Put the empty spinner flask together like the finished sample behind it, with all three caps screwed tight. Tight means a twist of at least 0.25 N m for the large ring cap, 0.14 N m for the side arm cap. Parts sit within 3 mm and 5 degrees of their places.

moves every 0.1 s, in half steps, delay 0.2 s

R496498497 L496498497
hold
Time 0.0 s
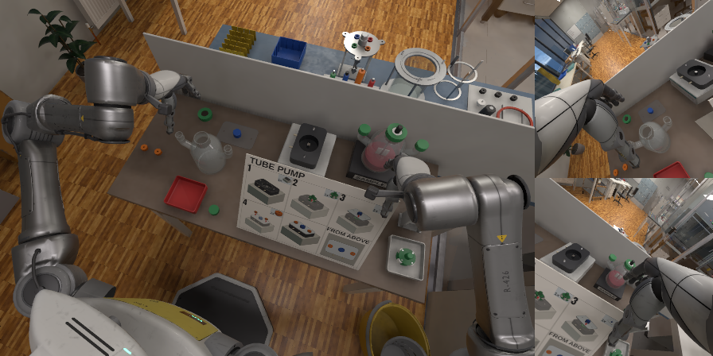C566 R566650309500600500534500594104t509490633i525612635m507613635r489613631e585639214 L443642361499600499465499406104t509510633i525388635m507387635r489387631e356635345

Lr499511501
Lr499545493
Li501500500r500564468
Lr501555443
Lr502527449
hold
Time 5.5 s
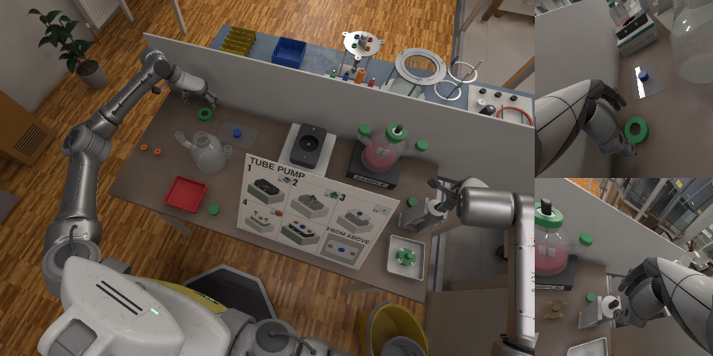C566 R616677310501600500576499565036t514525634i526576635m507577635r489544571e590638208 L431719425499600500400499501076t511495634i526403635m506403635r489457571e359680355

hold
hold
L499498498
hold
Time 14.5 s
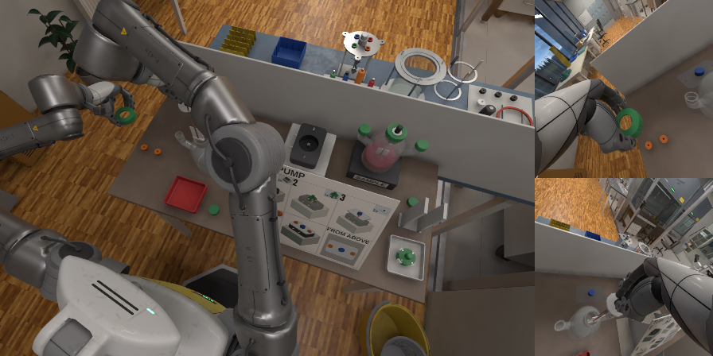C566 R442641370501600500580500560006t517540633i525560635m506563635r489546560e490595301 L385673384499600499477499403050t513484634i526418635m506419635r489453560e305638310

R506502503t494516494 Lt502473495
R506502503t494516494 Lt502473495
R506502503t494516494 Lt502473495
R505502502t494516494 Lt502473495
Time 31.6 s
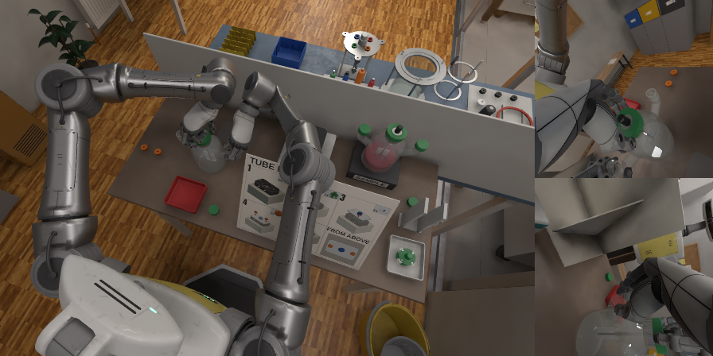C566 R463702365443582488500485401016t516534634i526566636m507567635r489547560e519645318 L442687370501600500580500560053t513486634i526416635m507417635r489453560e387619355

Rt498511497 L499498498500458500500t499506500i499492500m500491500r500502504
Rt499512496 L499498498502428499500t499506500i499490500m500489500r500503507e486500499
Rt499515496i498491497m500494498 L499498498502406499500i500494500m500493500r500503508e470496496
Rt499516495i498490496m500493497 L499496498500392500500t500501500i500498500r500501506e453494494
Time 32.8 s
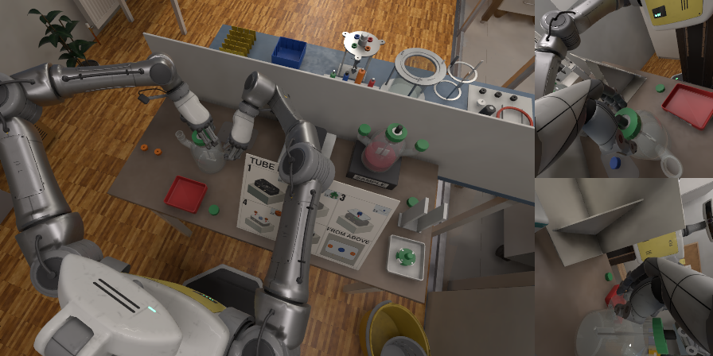C566 R463702365444582488500485401016t516534634i525566635m507567635r489547560e519645318 L443687370498600500413498549069t512492634i526406635m507406635r489456571e351614344

Rt499516495 L502494495503426496500
Rt498516495 L503494494503452496500
Rt498516495 L503498496502462499500
Rt498515495 L501498497503466501500
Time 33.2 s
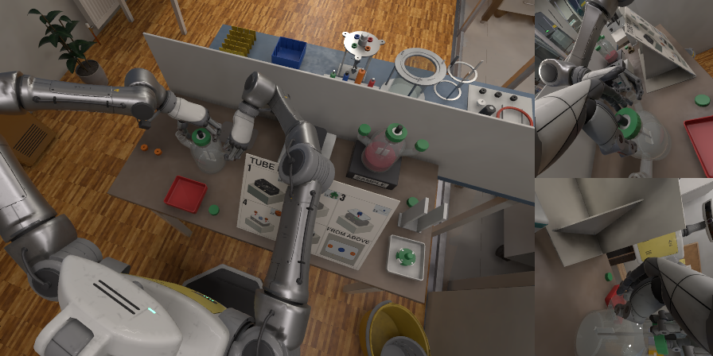C566 R463702365443582488500485401016t516534634i525566635m507567635r489547560e519645319 L443687371499600499400499492069t512492634i526406635m507406635r489456571e347600333

Rt498515495 L501496497503466501500e550436470
Rt498515495 L501496497503466501500e547444474
Rt498516495 L501498493500466500500e515480489
Rt498516495 L501500490500466500500e472528511
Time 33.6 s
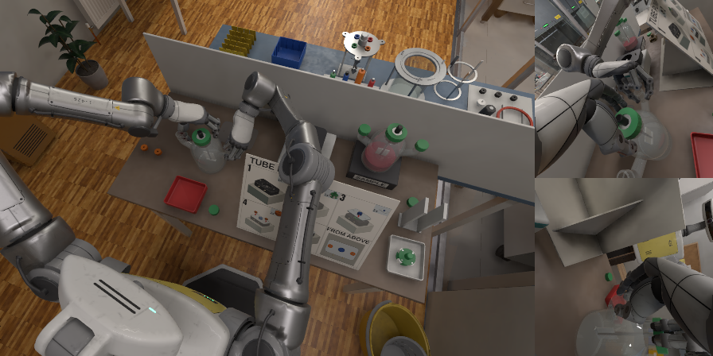C566 R463702365443582488500485401016t516534634i525565635m507566635r489547560e519645319 L443687372499600500406499466069t512492634i526406635m507406635r489456571e355587326

Rt498517495 L500500496502466499500e453554526
Rt498517495 L500498500502466499500e458554528
Rt498516495 L502498499502466499500e472548525
Rt498516495 L504498495502466499500e485540522
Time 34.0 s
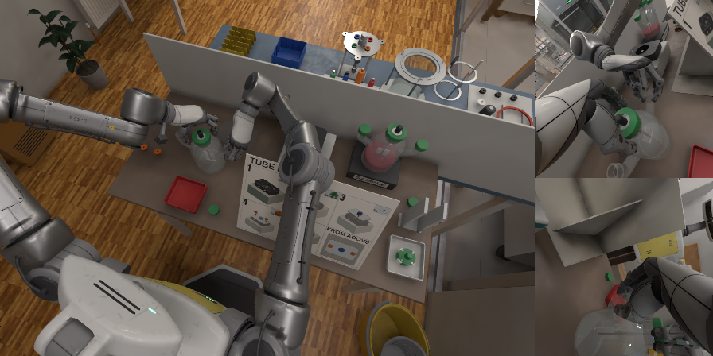C566 R463702365444582488500485401016t516534634i525566635m507566635r489547560e519645319 L443687371499600500420499441069t512492634i526406635m507406635r489456571e348595329

Rt498516495i499491497 L503498496500456500500e499528523
Rt498516495 L501498497500426500500e533506525
Rt498516495 L503500496500400500500e574478525
Rt498515495 L505498497500390500500e608460522
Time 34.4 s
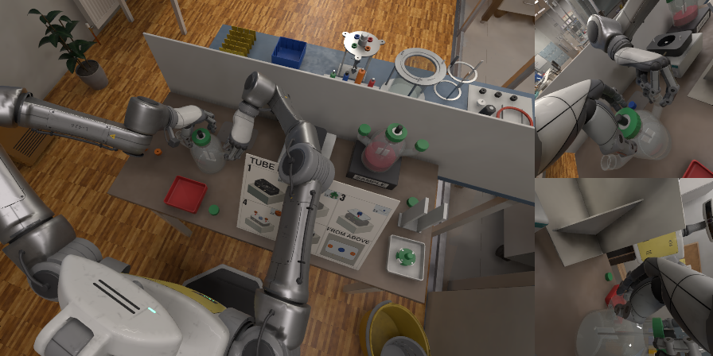C566 R463702365444582488500485401016t516534634i526565635m507566635r489547560e519645318 L443687372500600499454499411069t512492634i526406635m507406635r489456571e348600333

Rt498515495 L505498497501388502500e630452515
Rt498515495 L503498496502386503500e640456509
Rt498516495 L502496495500386504500e637468503
Rt498516495 L502496495500386504500e629480501
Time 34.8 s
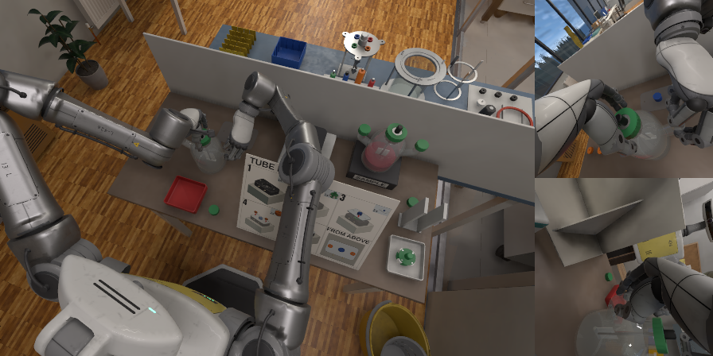C566 R463702365444582488500485401016t516534634i526565635m507566635r489547560e519645319 L442687372502600499537499407069t512492634i526406635m507406635r489456571e371591336

Rt498516495 L502498495500394504500e611494502
Rt498516495 L502498495499416503500e584504503
Rt498516495 L502498495499442503500
Rt498516495 L501498497499472503500
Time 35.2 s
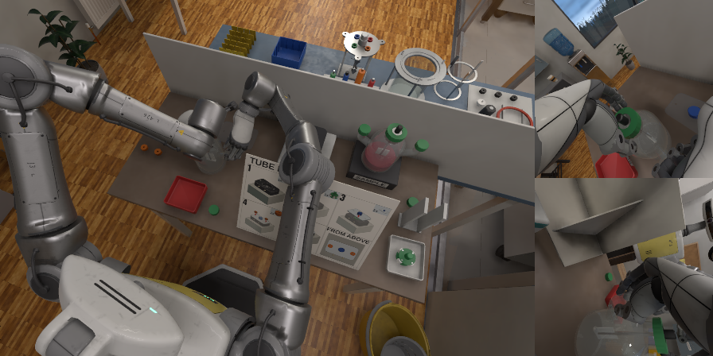C566 R463702365443582488500485401016t516534634i526565635m507566635r489547560e519645319 L442687371501600500586499449069t512492634i526406635m507406635r489456571e392589336

Rt498516495 L501498497498492501500
Rt498516495
Rt498516495
Rt498516495 Lt500498500i500503500m500502500
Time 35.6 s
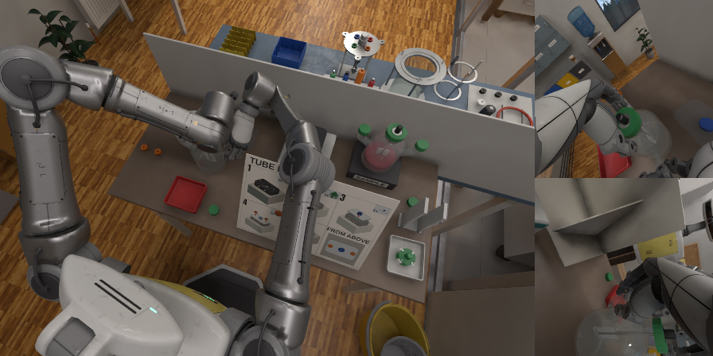C566 R463702365444582488500485401016t516534634i526565635m507566635r489547560e519645319 L442687371501600499592499460069t512492634i526406635m507406635r489456571e396589336

Rt498516495 Lt501494500i500506500m500506500
Rt498516495 L501498497500502500500t501491500i500509500m500509500
Rt498516495 L501498497500500500500t502489500i500511500m500511500
Rt498516495 Lt500499500i500501500m500501500
Rt498516495 Lt500490499i499505500m500504499r500500499
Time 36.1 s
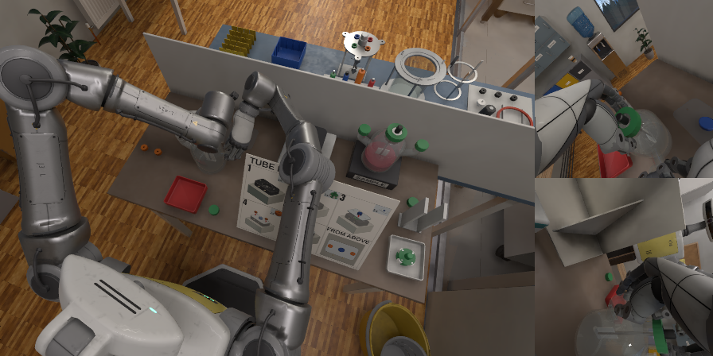C566 R463702365444582488500485401016t516534634i526565635m507566635r489547560e519645319 L442687371500600499592499460053t513484634i526415635m507414636r489456571e396589336

Rt498516495 Lt502475495i499512498m499511496r500500497
Rt498516495 Lt503462489i498520496m499519494
Rt499516495 L498498497500508500500t503464490r500500497
Rt499516495 L499498498500536500500t503462489i498523496m500521495r500500497
Rt499516495 L499498498500566500500t503462489r500500497
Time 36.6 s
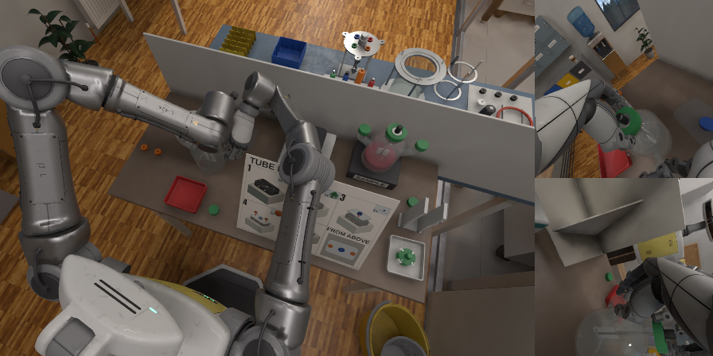C566 R463702365443582488500485401016t516534634i526565635m507566635r489547560e519645319 L442687371500600499591499458049t513481634i525415635m506415635r489456568e395589336

Rt499516495 L498500497502590499500t503463489i498522496m500519495r500500497
Rt499516495 L500500496502604499500t503464490i498520496m500518495r500499497e408510503
Rt499516495 L500500496500608500500t502467491i498518496m500516495r500499497e394520502
Rt499516495 L501500497499606498500t502470492i498517497m500515496r500499497e382536502
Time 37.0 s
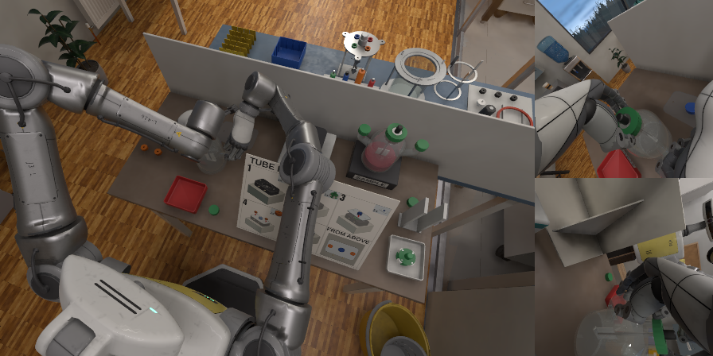C566 R463702365443582488500485401016t516534634i526565635m507566635r489547560e519645319 L442687372500600499558500418049t513482634i526416636m507416635r489456565e380589336

Rt499516495 L501500497499608498500t501472493i498516497m500514496e375548499
Rt499516495 L500500496501608497500t501472494r500499498e380552494
Rt499516495 L500500496501608497500t501473494i499515498m500513497e395548488
Rt499515495 L502500495499604498500t501473494r500498499e414548489
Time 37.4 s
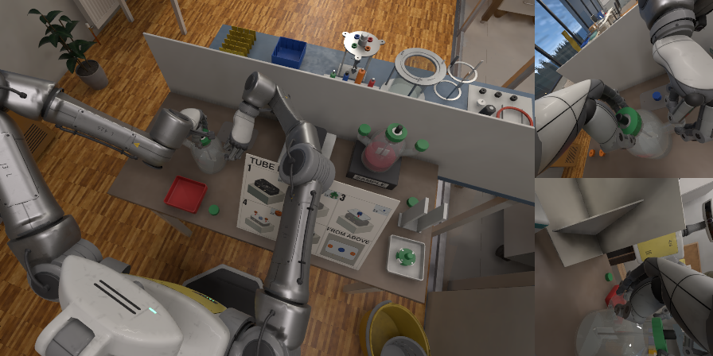C566 R463702365444582488499485401016t516534633i526566635m507566635r489547560e519645318 L443687372498600499481499402050t513482634i526416635m507416635r489455561e355597335

Rt499515495 L501500497498590497500t501473494e445534492
Rt499515495 L501500497498580497500t501472494e478506489
Rt499516495 L501500497499574498500t501471493i498515497e502492495
Rt499516495 L502500499500568500500t501471493e503510510
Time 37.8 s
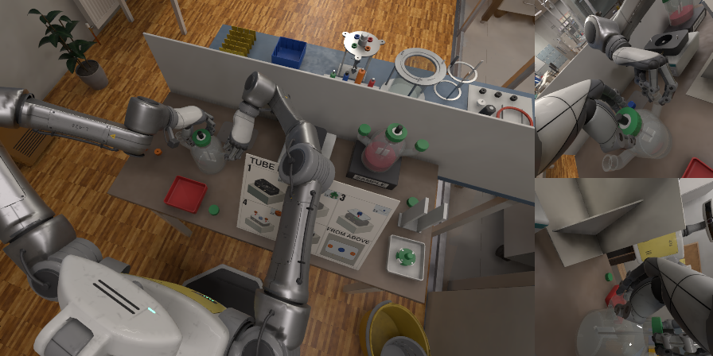C566 R463702365444582488500485401016t516534633i526566635m507567635r489547560e519645318 L443687371498600500421499439050t513482634i526416636m507416635r489453560e343602332

Rt499516495 L503500501500562500500t501471493e493544529
Rt499516495 L502500499500564500500t501470493m500514497e488572541
Rt499516495 L501500497500576500500t502469492i498516497e497588552
Rt499516495 L501500497498590501500t501469492
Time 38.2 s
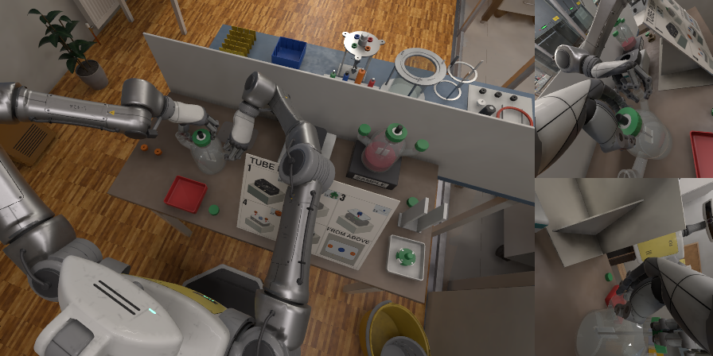C566 R463702365444582488500485401016t516534633i526566635m507566635r489547560e519645319 L443687371499600501401499485050t513482634i526416635m507417635r489453560e341610336

Rt499516495 L501500497498600501500t501470493
Rt499515495 L503500496498604501500t501470493
Rt499515495 L503500496498590501500t501470493e571540549
Rt499516495 L503500496498566501500t501471493i498515497m500513496e563522536
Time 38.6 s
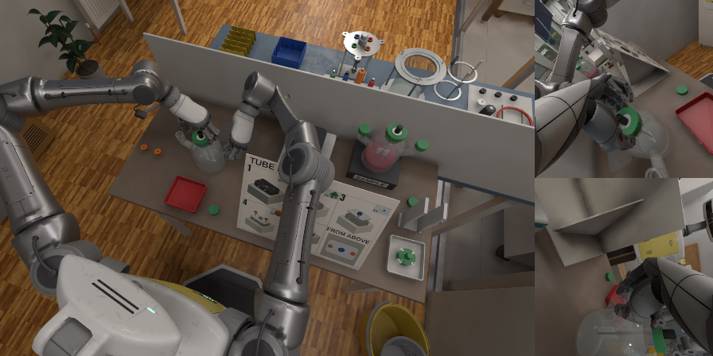C566 R463702365444582488500485401016t516534633i526566635m507566635r489547560e519644319 L443687370501600502419499559050t513482634i526417635m507417635r489453560e348624347

Rt499516495 L503500496499550503500t501471493
Rt499516495 L501500497499546503500t501471494
Rt499516495 L501498497499546503500t501471494m500512497
Rt499516495 L501498497500546504500t501470493
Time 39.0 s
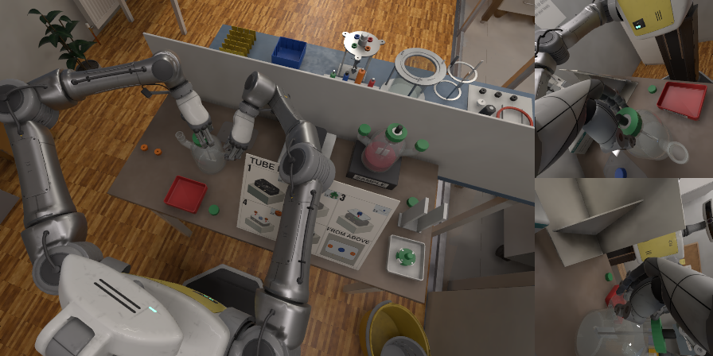C566 R463702365444582488500485401016t516534633i526566635m507566635r489547560e519645318 L443687370502600501448500585050t513483634i526417635m507417635r489453560e358628352

Rt499516495 L501500497500546504500t501470493e551508517
Rt499516495 L501500497501546502500t501469493m500513497e549506514
Rt499516495 L501500497501544502500t501468492i498515497e546510513
Rt499516495 L501498497501544502500t501468492e546504513
